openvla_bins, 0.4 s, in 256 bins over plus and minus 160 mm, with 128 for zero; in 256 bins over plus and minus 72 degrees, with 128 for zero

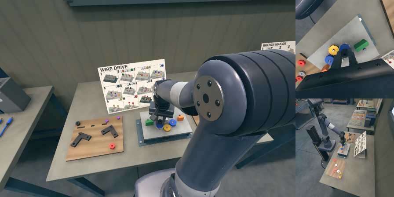R 64 118 653, 0 70 72, -98 -14 14, 22. Base. Head -10 46. Camera 677, 0 -70 -72

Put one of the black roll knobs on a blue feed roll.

129 131 131 128 128 128 0 128 128 128 128 128
